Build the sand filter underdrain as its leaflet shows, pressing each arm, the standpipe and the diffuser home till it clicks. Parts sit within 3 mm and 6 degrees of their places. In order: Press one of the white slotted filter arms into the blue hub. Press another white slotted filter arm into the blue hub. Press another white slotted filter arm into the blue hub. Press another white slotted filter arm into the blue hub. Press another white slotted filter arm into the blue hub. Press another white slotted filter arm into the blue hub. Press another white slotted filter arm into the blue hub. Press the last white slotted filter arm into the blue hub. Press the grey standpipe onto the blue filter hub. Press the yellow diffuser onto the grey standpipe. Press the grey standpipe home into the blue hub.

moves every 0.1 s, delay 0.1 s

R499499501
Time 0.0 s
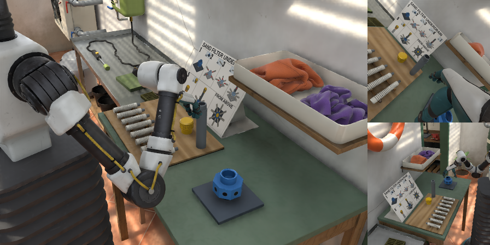C532 R494652500500600500573500568096t515488623i521606624m504606625r487607622l472604602e471657426

B499503500
B495509499
B490519499
B484528499
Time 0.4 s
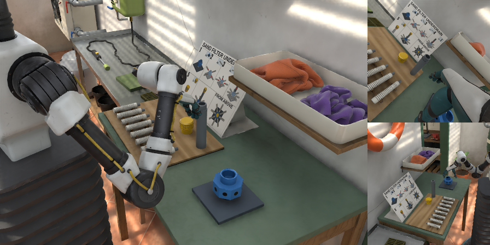C532 R493652501499600500573501568096t515488623i521606624m504606625r487607622l472604602e470657427

R493496502 B480536498
B477543497
B475546497
B474548497
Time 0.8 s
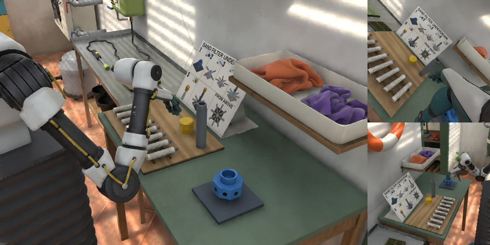C532 R475651506500600500574500568096t515488623i521606624m504606625r487607622l472604602e454657432

B474548498
B476546498
B478540498
B482534498
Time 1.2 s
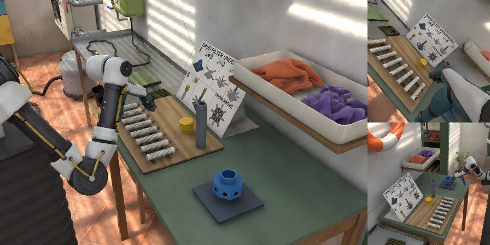C532 R454651513500600500574500567096t515488623i521606624m504606625r487607622l472604602e433657438

B486527498
B491518499
hold
hold
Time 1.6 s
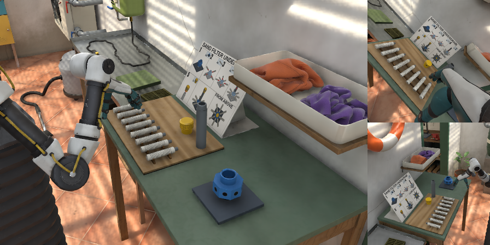C532 R443651516500600500574500567096t515488623i521606624m504606625r487607622l472604602e421656441

hold
hold
hold
hold
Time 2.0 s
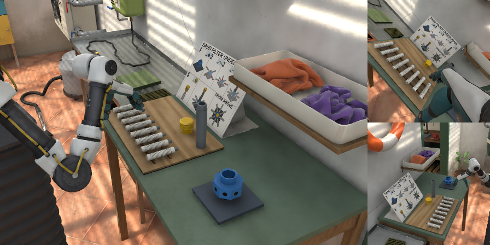C532 R445652515499600500574500567096t515488623i521606624m504606625r487607622l472604602e421656441

hold
hold
hold
hold
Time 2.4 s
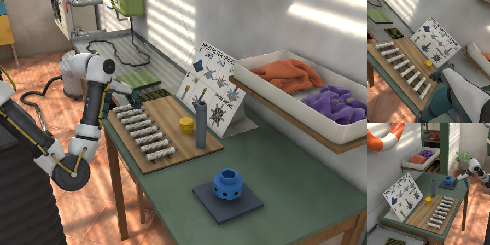C532 R444651516500600500574500567096t515488623i521606624m504606625r487607622l472604602e420657442

R499498502501500500500
R498498504502501501500
R497498508504501502500
R497497511506502504500
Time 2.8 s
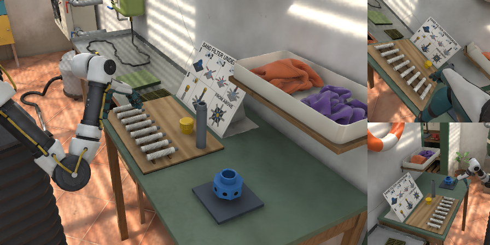C532 R444651517499600502575500566096t515488623i521606624m504606625r487607622l472604602e420657442

R497496514509503505500
R497495517511504507500
R496495520514504509500
R496493523516505511500
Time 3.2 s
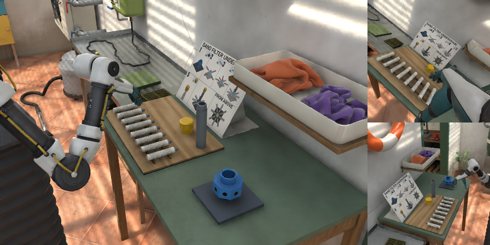C532 R444650522493599513577497563096t515488623i521606624m504606625r487607622l472604602e420657443

R496491526518506513500
R495487528520507515500
R495484529522509518500
R496481529523510521500
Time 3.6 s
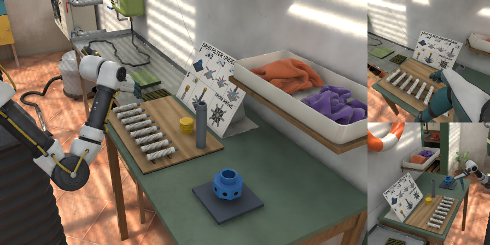C532 R442646535476588542584497555096t515488623i521606624m504606625r487607622l472604602e419658444

R498478528525510524500
R501475527526510527500
R504471525528511531500
R508468523529512534500
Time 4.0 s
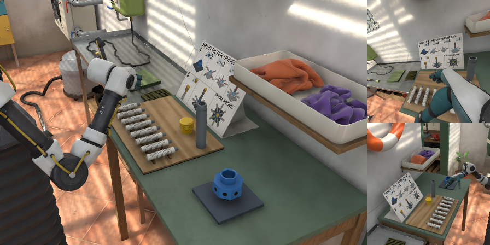C532 R441636547458555572589511544096t515488623i521606624m504606625r487607622l472604602e417659445

R513466518529512537500
R519464514530512539500
R525463508531512542500
R531463501533512543500
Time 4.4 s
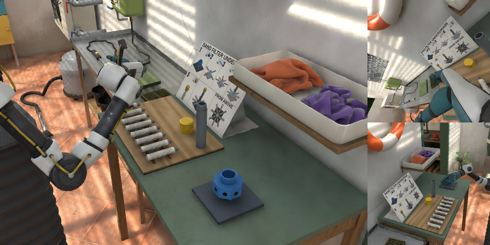C532 R448620554458497591583540539096t515488623i521606624m504606625r487607622l472604602e415660447

R536463494534510542500
R540463487535510541500
R542464481536509538500
R543468475537509536500
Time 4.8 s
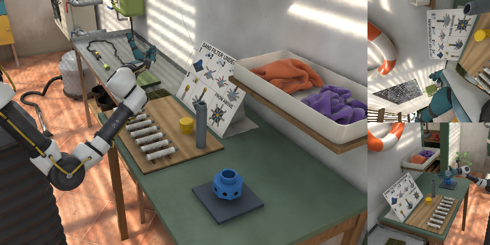C532 R465603550490439579559560554096t515488623i521606624m504606625r487607622l472604602e413662449

R545473470537509535500
R547480465537509534500
R547489462537509533500
R546500461536509533500
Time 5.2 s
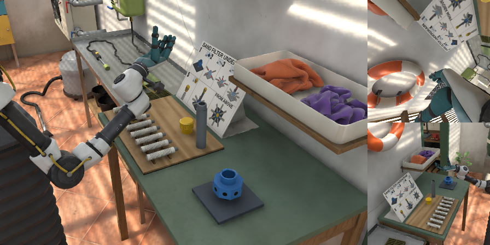C532 R486593536534414537540549578096t515488623i521606624m504606625r487607622l472604602e412662452

R544511461535510533500
R540520462535510532500
R535527465534510531500
R530532469535510530500
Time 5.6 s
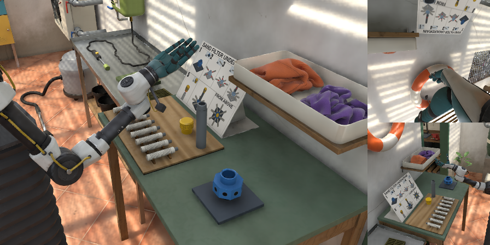C532 R505600518572431490534523591096t515488623i521606624m504606625r487607622l472604602e410663456

R524536476535509529500
R517536484536508528500
R509535495538507528500
R502529508540505526500
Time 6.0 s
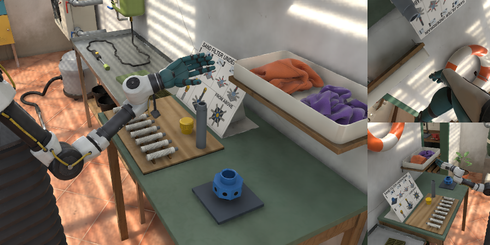C532 R516617507588479457542492590096t515488623i521606624m504606625r487607622l472604602e408663463

R496522518539504522500
R491515524535504519500
R489510526532503516500
R488506526528502514500
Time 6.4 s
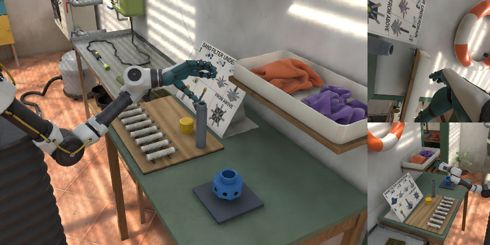C532 R515628513585524453553464577096t515488623i521606624m504606625r487607622l472604602e406661476

R488504525525502513500
R488503524521502512500
R488501521518501509500
R490500517514501507500
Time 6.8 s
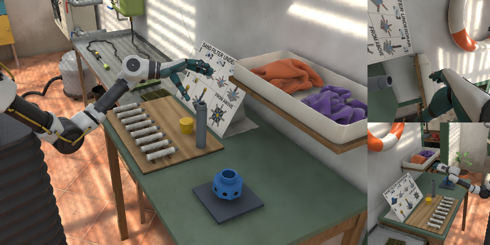C532 R510632525575557467564449558096t515488623i521606624m504606625r487607622l472604602e404657487

R491499513511501506500
R493499510507501505500
R495499506504500503500
hold
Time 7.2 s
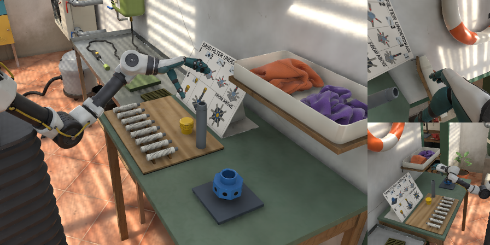C532 R507633530570567475569447550096t515488623i521606624m504606625r487607622l472604602e402655492

hold
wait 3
R498496500
R497496500
hold
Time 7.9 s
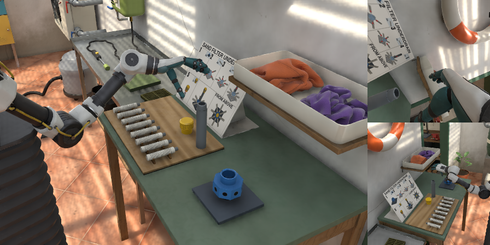C532 R507633530570567475569447550096t515488623i521606624m504606625r487607622l472604602e402655492

hold
hold
R497495500502508503500
R494493499505515507500
R490498499507521509500
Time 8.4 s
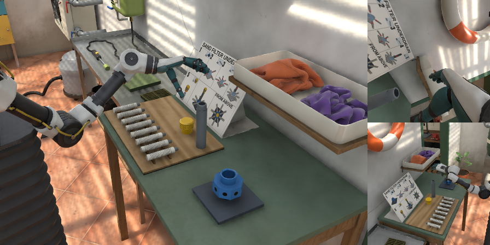C532 R506633530568568473571447547096t515488623i521606624m504606625r487607622l472604602e402654493

R486508497508523510500
R484517495508524510500
R484521493509525510500
R483526493510525509500
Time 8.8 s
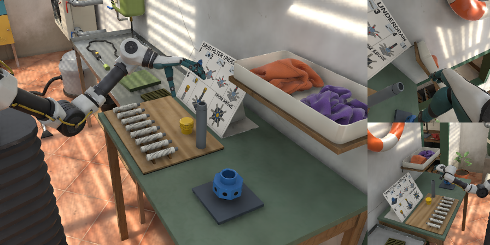C532 R502635529551578465586453521096t515488623i521606624m504606625r487607622l472604602e403649500

R483528493511525508500
R482532493511525508500
R482532493511524507500
R481533491512524506500
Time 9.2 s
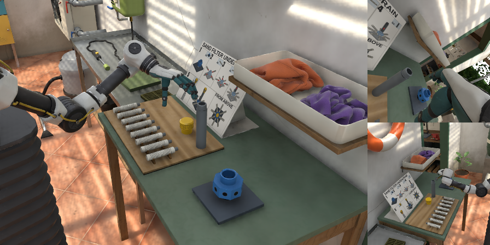C532 R495647526528589463592464483096t515488623i521606624m504606625r487607622l472604602e404647502

R481534490513524505500t500505501i500495501m500494500r500494500l500496502
R482535491513524504500t500511501i500488501m500488500r500488500l500491505
R483536492513524503500t500512501i500486501m500488500r500488500
R483537492513524503500t500513500i500488500m500488500r500488500l500494503
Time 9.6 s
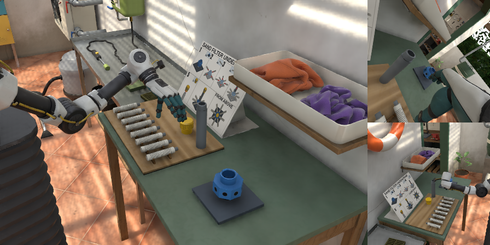C532 R486664523508597476580479443092t515493624i521600625m504601625r488601622l472600604e404648501

R484536492513524502500t500512500i500489500m500488500r500488500l501492503
R486534492512522501500t500512500i500489500m500488500r500488500l501490502
R489531493510520500500t500513500i500489500m500488500r500488500l501489502
R494524496507513499500t500511500i500489500m500488500r500488500l500487500
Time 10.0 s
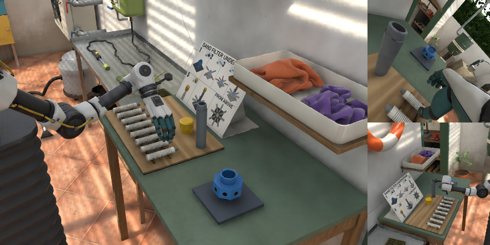C532 R480679520500600492557494418061t515509624i521584626m504585625r488585622l473589609e403651497

R496519498504508500500t500509500i500495500m500495500r500495500l500489500
R498510500502503500500t500502500i500495500m500495500r500495500l500496500
Rt500502500l500497500
Rt500502500i500497500m500498500l500499500
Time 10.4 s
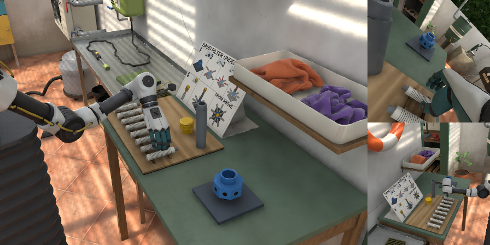C532 R478688519500600499545499411041t515520624i521575626m504575625r488575622l473576609e403652495

Rt501511498i500493499m500496499
Rt500503500i500498500m500499500
Rt500499500i500501500
hold
